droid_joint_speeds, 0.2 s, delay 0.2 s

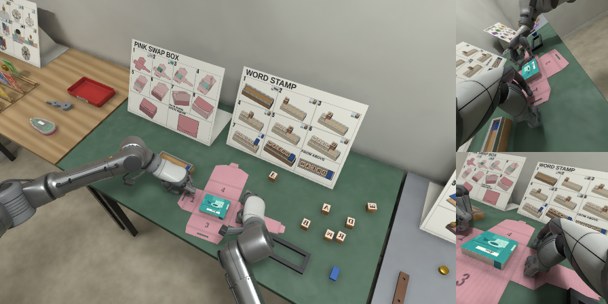R joints 16 21 -34 103 7 -50 53, 648 -91 9, 22 42 -88, 97 1 24, 11, tips 17 33 121, 18 72 124, 7 47 80, -11 43 71. L joints 43 41 -49 92 87 -56 -42, 633 113 12, 2 -12 -99, -13 98 -12, 14, tips 16 -29 122, 18 -72 124, 7 -47 80, -11 -43 71. Torso joints 702. Base. Camera 220 -265 918, 55 26 -79, 36 -93 -6

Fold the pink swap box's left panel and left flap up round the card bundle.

[0.00, 0.00, 0.00, 0.00, 0.00, 0.00, 0.00, 0.74, 0.000, -0.006, -0.001, 0.000, 0.000, 0.000, 0.000, 0.000, 0.000, 0.000, 0.000, 0.000, 0.01, -0.08, -0.04, -0.05, -0.06, 0.03, 0.02, 0.87, 0.000, 0.000, 0.000, 0.000, 0.000, 0.000, 0.000, 0.000, 0.000, 0.000, 0.000, 0.000, 0.000, 0.000, 0.000, 0.00]
